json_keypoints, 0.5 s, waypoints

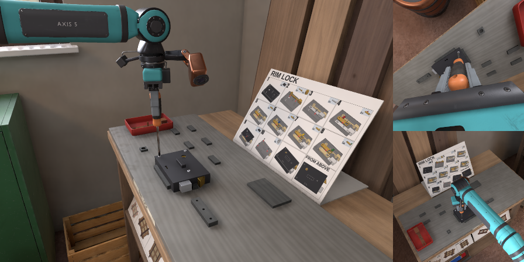R 663 36 206, 0 -1 -100, 31 95 0, 33. Camera 464 -708 478, 37 84 -41, 92 -40 0
{"arm": {"points": [662.7, 36.5, 326.3, 654.8, 10.7, 206.4, 671.4, 61.0, 206.2]}}

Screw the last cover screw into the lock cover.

{"arm": {"points": [666.3, 38.0, 324.1, 645.9, 29.7, 204.1, 686.1, 46.0, 204.0]}}
